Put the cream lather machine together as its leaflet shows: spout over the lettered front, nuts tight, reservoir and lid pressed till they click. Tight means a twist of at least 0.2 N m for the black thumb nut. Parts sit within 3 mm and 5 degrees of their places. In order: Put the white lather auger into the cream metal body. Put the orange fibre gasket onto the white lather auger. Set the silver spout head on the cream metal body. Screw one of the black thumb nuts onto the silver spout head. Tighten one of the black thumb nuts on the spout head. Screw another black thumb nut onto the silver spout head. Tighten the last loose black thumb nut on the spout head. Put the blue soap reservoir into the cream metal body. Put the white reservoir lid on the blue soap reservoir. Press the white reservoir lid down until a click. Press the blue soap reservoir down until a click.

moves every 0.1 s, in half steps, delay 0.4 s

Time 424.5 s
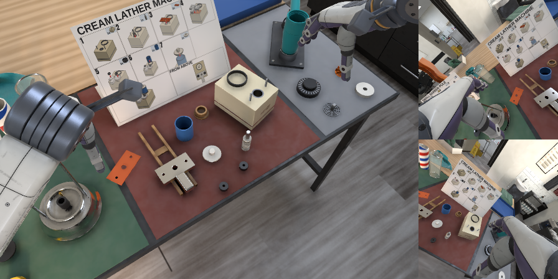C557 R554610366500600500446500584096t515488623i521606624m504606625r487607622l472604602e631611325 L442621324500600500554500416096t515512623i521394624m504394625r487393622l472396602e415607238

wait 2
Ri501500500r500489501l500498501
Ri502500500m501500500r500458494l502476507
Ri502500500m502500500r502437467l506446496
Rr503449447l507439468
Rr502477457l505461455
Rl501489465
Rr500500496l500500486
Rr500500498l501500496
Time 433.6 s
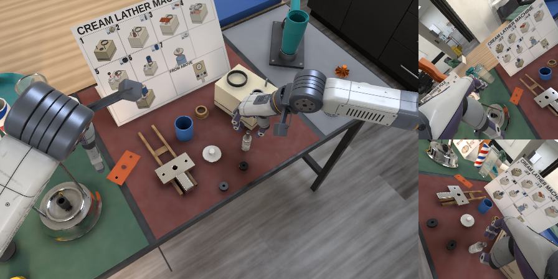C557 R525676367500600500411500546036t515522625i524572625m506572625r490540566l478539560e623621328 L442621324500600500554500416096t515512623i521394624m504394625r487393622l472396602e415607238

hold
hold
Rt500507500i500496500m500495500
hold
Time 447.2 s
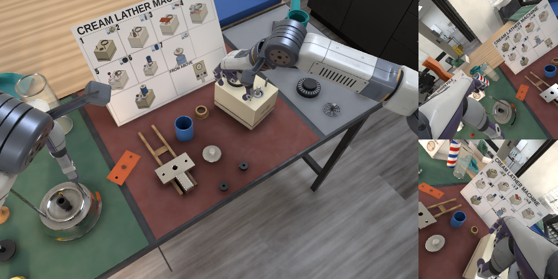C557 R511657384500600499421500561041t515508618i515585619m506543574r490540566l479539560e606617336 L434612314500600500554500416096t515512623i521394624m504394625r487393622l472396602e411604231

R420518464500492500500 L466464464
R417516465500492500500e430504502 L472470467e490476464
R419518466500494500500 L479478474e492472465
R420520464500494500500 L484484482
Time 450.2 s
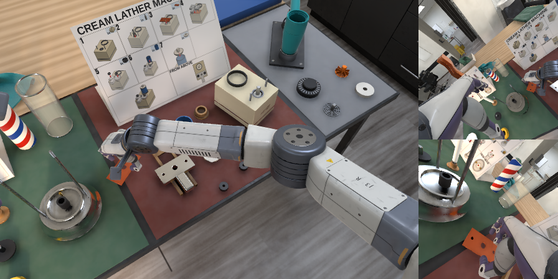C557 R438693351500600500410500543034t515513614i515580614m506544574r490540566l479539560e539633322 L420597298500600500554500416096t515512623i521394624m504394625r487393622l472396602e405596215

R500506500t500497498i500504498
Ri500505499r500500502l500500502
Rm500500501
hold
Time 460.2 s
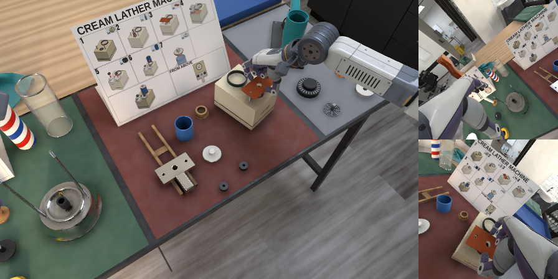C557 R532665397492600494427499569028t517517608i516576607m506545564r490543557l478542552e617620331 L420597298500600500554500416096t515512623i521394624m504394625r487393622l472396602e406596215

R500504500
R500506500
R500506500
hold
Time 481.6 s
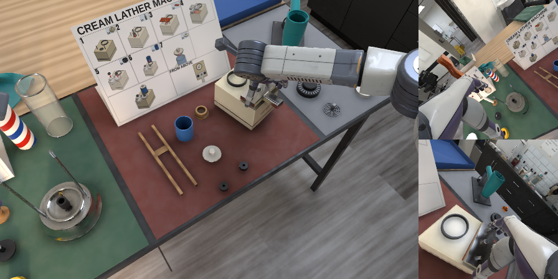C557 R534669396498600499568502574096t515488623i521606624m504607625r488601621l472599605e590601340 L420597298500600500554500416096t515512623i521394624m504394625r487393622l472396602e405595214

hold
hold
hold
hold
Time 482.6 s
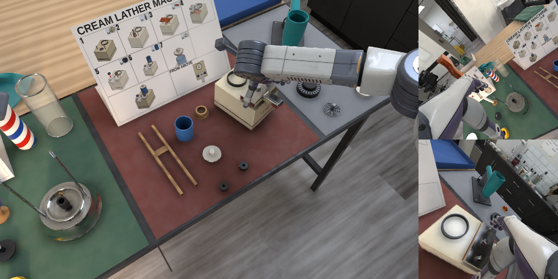C557 R534669396497600499568502574096t515481619i521613620m504613621r488614618l472611597e590601340 L420597298500600500554500416096t515512623i521394624m504394625r487393622l472396602e405595214

R494464475501478498500
R490472469501472498500
R489476464501470498500
R488482465499470497500
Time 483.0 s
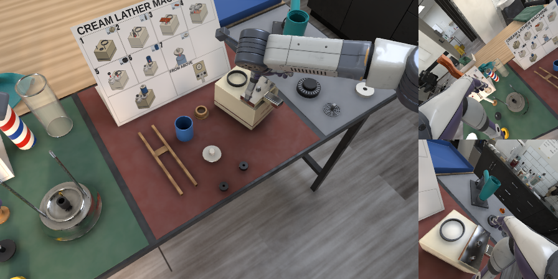C557 R534661395497600500567502574096t515481619i521613620m504613621r488614618l472611597e591597340 L420597298500600500554500416096t515512623i521394624m504394625r487393622l472396602e405595214

R491484472499476497500
R495490478500482500500e516488494
R496492485500486500500
hold
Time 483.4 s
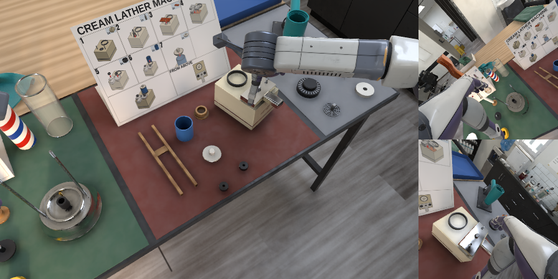C557 R532655388499600500550500587096t515481619i521613620m504613621r488614618l472611597e597594338 L420596298500600500554500416096t515512623i521394624m504394625r487393622l472396602e405595214

hold
hold
hold
Rt500501500i501499501r500499501
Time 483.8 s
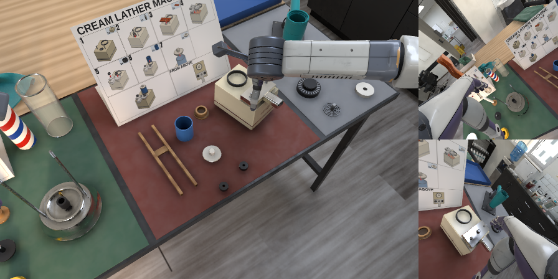C557 R531652384500600500538500592096t515481619i521613620m504613621r488614618l472611597e601592337 L420597298500600500554500416096t515512623i521394624m504394625r487393622l472396602e405595214

Rt500503502i502497503m501498501r500478503l501492505
Rt500505504i502494504m502495503r500447492l503461509
Rt500506504i502493504m502494504r502432462l507434489
Ri501495502r503452447l506440461
Rm501497501l508471455
Rl502495474
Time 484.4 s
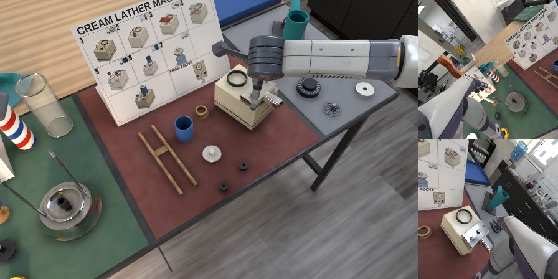C557 R531652384500600500538500592096t515482619i522613621m504613621r488608619l472609599e601592337 L420597298500600500554500416096t515512623i521394624m504394625r487393622l472396602e406595214

Rr500500496l500500491
R499500497500498500500t500510501i500495500m500494500l500500497
R496504489500492500500t500511501i500488500m500487500
R494508480500486500500t500514501m500487500
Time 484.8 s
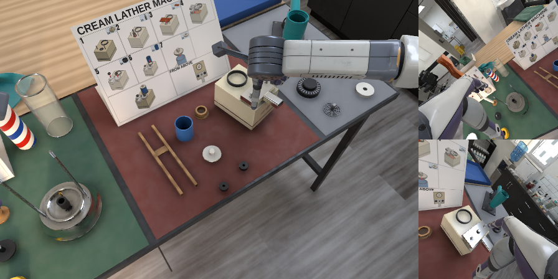C557 R531652384500600500538500592096t515488623i523605625m506607625r490540575l480540577e601592337 L420597298500600500554500416096t515512623i521394624m504394625r487393622l472396602e405595214

R491514467500478500500t500512500m500488500
R488518456500470500500t500513500i501491499m500488500
R487520454500466500500t500513500i500487500m500488500
R486520456499466502500t500512500i500487500m500488500
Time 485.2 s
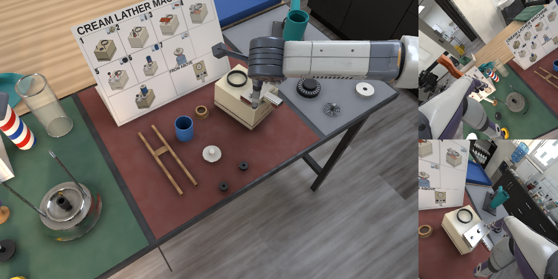C557 R530653383500600500536500593088t515496624i523597627m506600625r490540567l479539560e601592337 L420597298500600500554500416096t515512623i521394624m504394625r487393622l472396602e406595214

R484518455499466502500t501500500i500496500m500496500
R487518454500466500500t501509499i500496500m500496499r500500498l500500498e518502495
R488518455500466500500t500502500i500496500m500496500r500500499l500500499
R489520457500468500500t500503500i500495500
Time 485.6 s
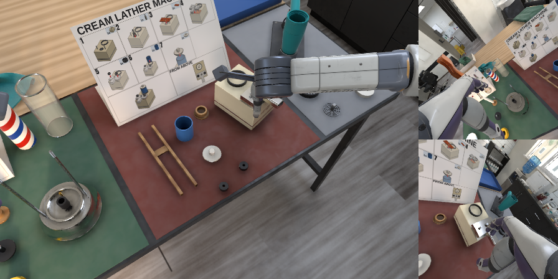C557 R528656376500600500519500598062t515509624i524587625m506586625r490540567l479539560e605594336 L420597298500600500554500416096t515512623i521394624m504394625r487393622l472396602e406595214

R489528462498466499500t500503500i500498500m500499500
R491534467498466499500t501520496i499491499m500492498r500501499l501500499
R493540472499468502500t499500500i500499500m500499500r500500501l500500501
R494542475499466502500t500510498i500494499m500493499r500500499l500500499
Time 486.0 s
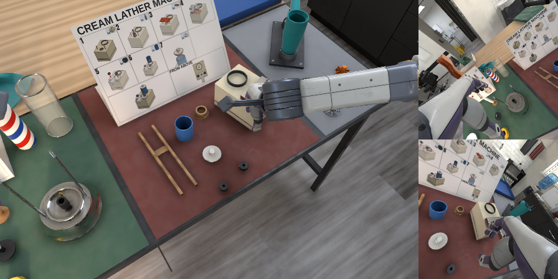C557 R525660364500600501490499600042t515520624i524577625m506577625r490540565l478539559e610595335 L420596298500600500554500416096t515512623i521394624m504394625r487393622l472396602e405595214

R494544475500466500500t499490502i501504501m500503502r500500501l500500501e515512496
R493544477500466500500m500502501
R494548480500468500500m500504501
R498554486499472502500i500501500
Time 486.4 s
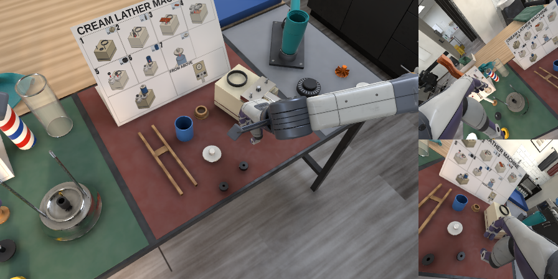C557 R523667357500600500466500594025t516530623i523570625m506571624r490540565l479539559e613598334 L420597298500600500554500416096t515512623i521394624m504394625r487393622l472396602e405595214

R500554491499480502500
R501550494500486500500
R500538496500490500500
R501528498500492500500e497508501
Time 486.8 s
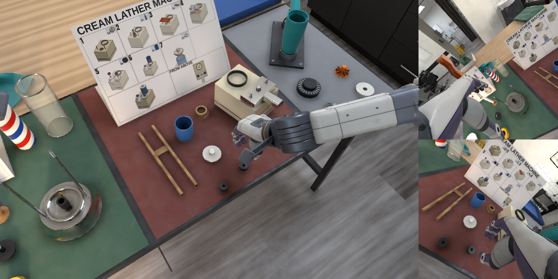C557 R522677352501600500443500582037t515521625i524573626m506573625r490540566l479539560e615602334 L420596298500600500554500416096t515512623i521394624m504394625r487393622l472396602e405595214

R500514500
hold
hold
R499502502
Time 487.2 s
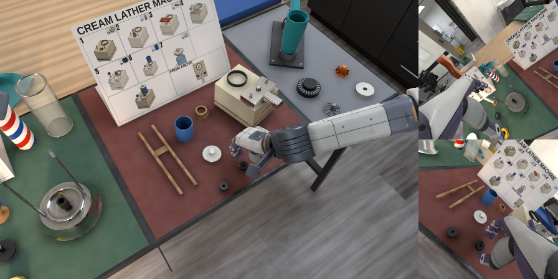C557 R522687350501600500434501575038t515520625i524573626m506573625r490540566l479539560e615606334 L420597298500600500554500416096t515512623i521394624m504394625r487393622l472396602e405595214

R499506502
R498512499
R498514499
R498516499
R498516499
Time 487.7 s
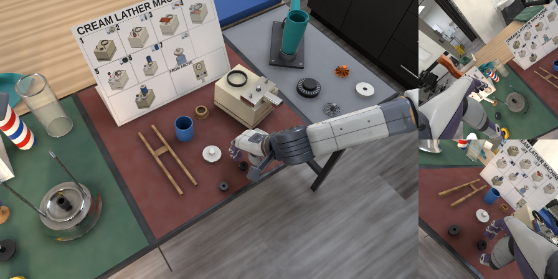C557 R522689350501600500432500574038t515520625i524573626m506573625r490540566l479539560e615607334 L420597298500600500554500416096t515512623i521394624m504394625r487393622l472396602e405595214

R500512500
R502506501
hold
R500502500
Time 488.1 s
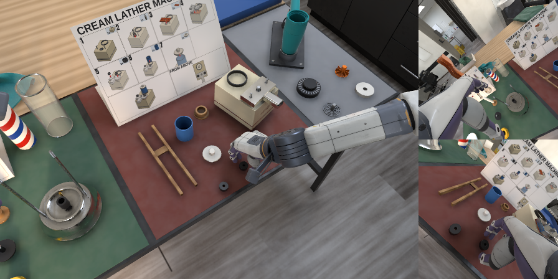C557 R521692350501600500432501573038t515520625i524573626m506573625r490540566l479539560e614608334 L420597298500600500554500416096t515512623i521394624m504394625r487393622l472396602e405595214

hold
R500500500
Rt500507500i500494500m500495500
hold
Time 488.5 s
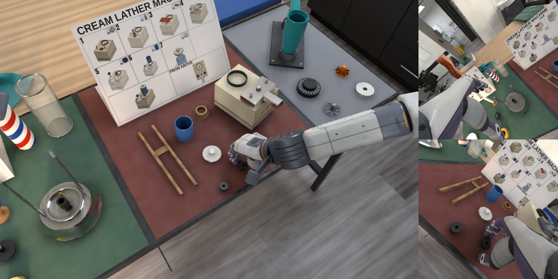C557 R522694350501600500432500574038t515520625i524573626m506573625r490540566l479539560e613609334 L420597298500600500554500416096t515512623i521394624m504394625r487393622l472396602e405595214

Ri500494500m500495500
Rt500506500i500494500m500495500
Rt500505500i500494500m500495500
Rt500505500i500494500m500495500
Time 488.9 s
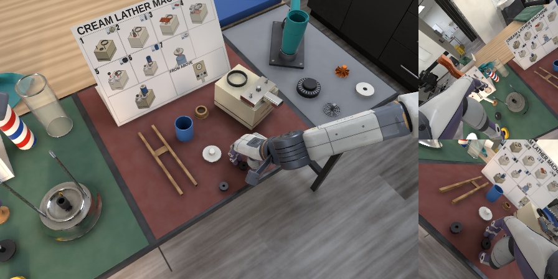C557 R522694350501600500432500574032t515524625i524570626m506571625r490540566l479539560e613609334 L420597298500600500554500416096t515512623i521394624m504394625r487393622l472396602e405595214

Rt500501500i500499500m500495500
Rt501505498i499497499m500498499
Rt502512496i499495498m500496498r500500498l500501498
Rt502518495i499492498m500494497r500500497l501500497
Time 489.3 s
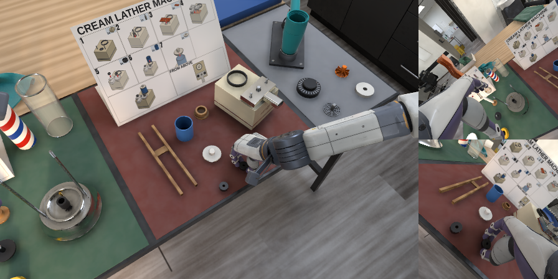C557 R522694350501600500432500574020t515530625i524563626m506565626r490540566l479539560e613609334 L420597298500600500554500416096t515512623i521394624m504394625r487393622l472396602e405595214

Rt502516495l501500497
Ri499492498m499493497r500500497l501501497
Ri498491497m499492497r500500497l501500498
Rl500500498
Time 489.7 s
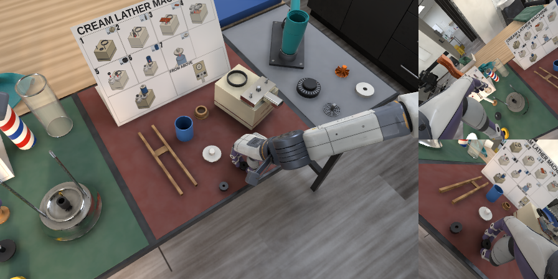C557 R522694350501600500432500574017t515531624i524562626m506564625r490540565l478539559e613609334 L420597298500600500554500416096t515512623i521394624m504394625r487393622l472396602e405595214

Rt501515495r500500497l500500498
R500498500t501516495l500500498
R500486500t501517495r500501497l500501498
R500472500t502517495l500501498
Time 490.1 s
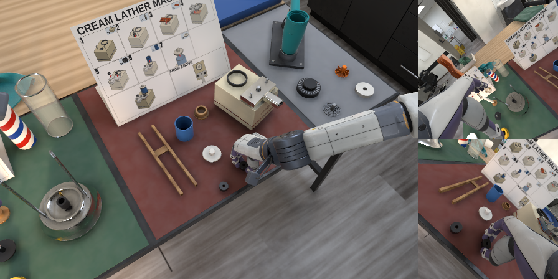C557 R522694350501600500432500574016t515532624i524562626m506564625r490540561l479540555e613609334 L420597298500600500554500416096t515512623i521394624m504394625r487393622l472396602e405595214

R500456504e510474498
R500442509r499501499l500501499
R501438516
R502438523500498500500
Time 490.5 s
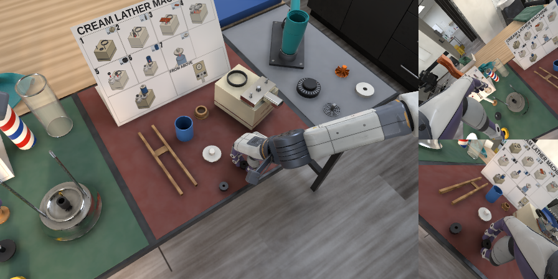C557 R522692350500600500432500574016t514532624i524562626m506564625r490541558l479540553e614609334 L420597298500600500554500416096t515512623i521394624m504394625r487393622l472396602e405595214

R505442527r500501499e515470492
R505440531500496500500
R505442531
R505442531500498500500
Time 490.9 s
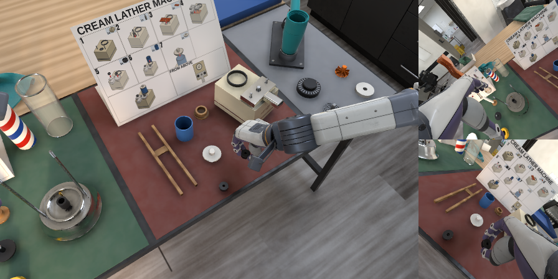C557 R522680353500600500432500573016t514532624i524562626m506564625r490541557l478541551e616603333 L420597298500600500554500416096t515512623i521394624m504394625r487393622l472396602e405595214

R504448533500498500500e507476494
R505454540500498500500
R505470549500496500500
R506484556500496500500
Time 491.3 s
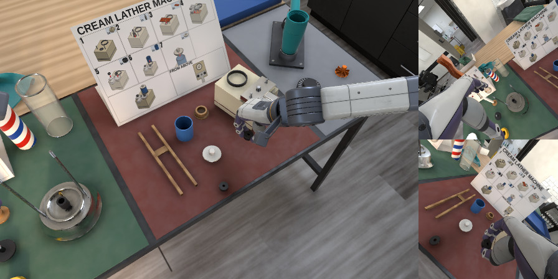C557 R523669359500600500431500572016t514532624i524562626m506564625r490542556l478541551e619597332 L420597298500600500554500416096t515512623i521394624m504394625r487393622l472396602e406595214

R506490563500496500500
R506492563500496500500
R507492561
R509494560500498500500e483496507
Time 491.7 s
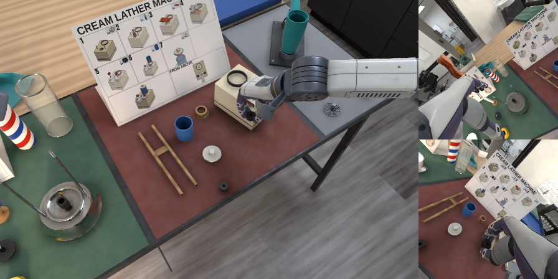C557 R524659369500600500429500570016t514532624i524562626m506564625r490542556l478541551e620594331 L420597298500600500554500416096t515512623i521394624m504394625r487393622l472396602e405595214

R508500553
R505506540502498501500
R502514528
R501514516
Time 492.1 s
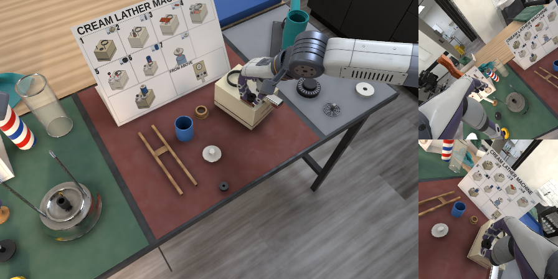C557 R525657382500600500427501569016t514532624i524562626m506564625r490542556l478541551e618594332 L420597298500600500554500416096t515512623i521394624m504394625r487393622l472396602e405595214

R501510507
hold
hold
hold
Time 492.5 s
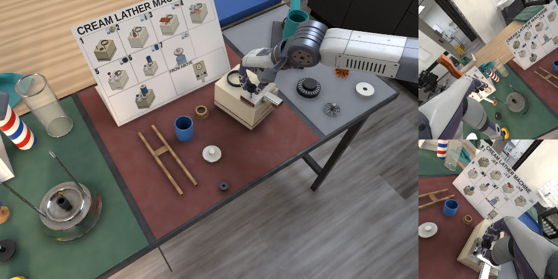C557 R526659390500600500426500568016t514532624i524562626m506564625r490542556l478541551e615594333 L420597298500600500554500416096t515512623i521394624m504394625r487393622l472396602e405595214

R503502499502500501500
R501504498504500502500
R501506498504500502500
R501506498
R500506500
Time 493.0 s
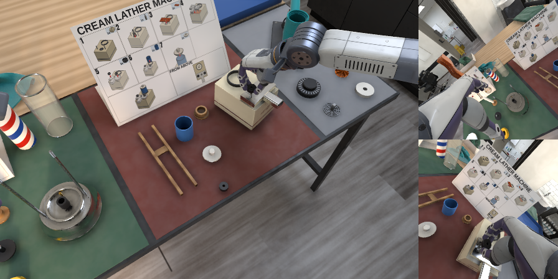C557 R526660391500600500426500568016t514532624i524562626m506564625r490542556l478541551e614595334 L420597298500600500554500416096t515512623i521394624m504394625r487393622l472396602e405595214

R500506500
R500504500
R500504500
R500504500
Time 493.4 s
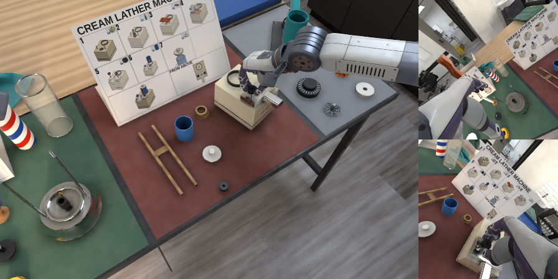C557 R527661391499600502426498568016t514532624i524562626m506564625r490542556l478541551e615595333 L420597298500600500554500416096t515512623i521394624m504394625r487393622l472396602e405595214

Rt501516495m500492496r500501499
R500502500
hold
hold
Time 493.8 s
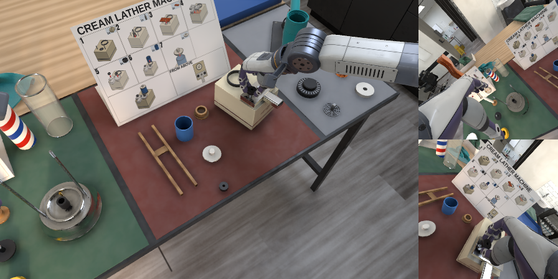C557 R527662391499600502426498568016t514532624i524562626m506564625r490542556l478541551e615596333 L420597298500600500554500416096t515512623i521394624m504394625r487393622l472396602e405595214

hold
R500502500
R500504500
R500504500
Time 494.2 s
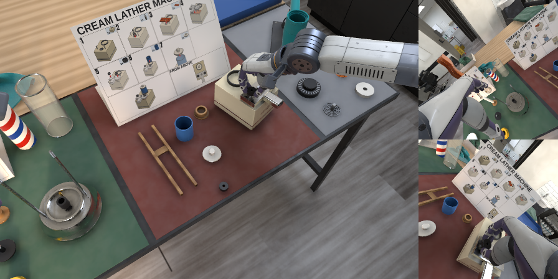C557 R527662391499600502426498568016t514532624i524562626m506564625r490543556l478541551e615596333 L420597298500600500554500416096t515512623i521394624m504394625r487393622l472396602e405595214

R500504500
R500504500
R500506500
hold
hold
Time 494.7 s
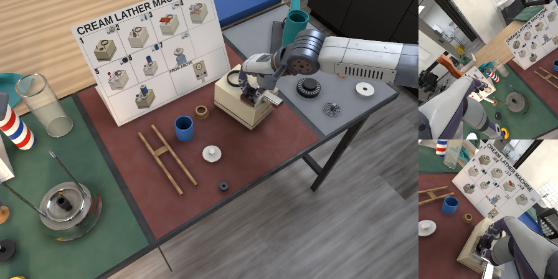C557 R527663390499600502426498568016t514532624i524562626m506564625r490543556l478541551e615596333 L420597298500600500554500416096t515512623i521394624m504394625r487393622l472396602e405595214

hold
hold
hold
R500500500
